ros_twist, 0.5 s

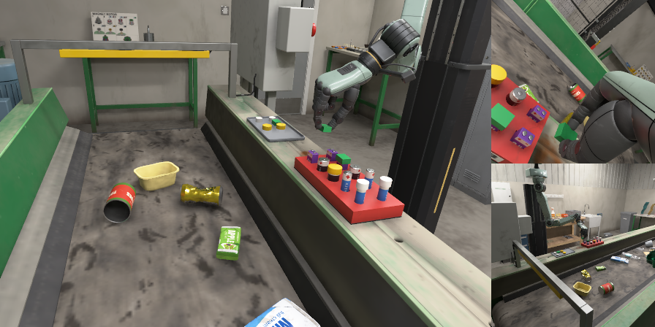R 527 281 315, 11 -20 -97, 99 -3 12, 8, tips 19 37 148, 21 73 150, 8 54 76, -13 52 67. Base. Camera 997 1055 590, -29 -86 -41, -95 30 5

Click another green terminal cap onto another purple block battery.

twist: {linear: {x: -0.020, y: 0.068, z: -0.052}, angular: {x: 0.03, y: -0.01, z: 0.00}}
gripper: {position: 0.000}
thumb: {thumb_x: 0.000, thumb_y: 0.000, thumb_z: 0.000}
index: {index_x: 0.000, index_y: 0.000, index_z: 0.000}
middle: {middle_x: 0.000, middle_y: 0.000, middle_z: 0.000}
ring: {ring_x: 0.000, ring_y: 0.000, ring_z: 0.000}
cmd_vel: {linear: {x: 0.000, y: 0.000}, angular: {z: 0.000}}
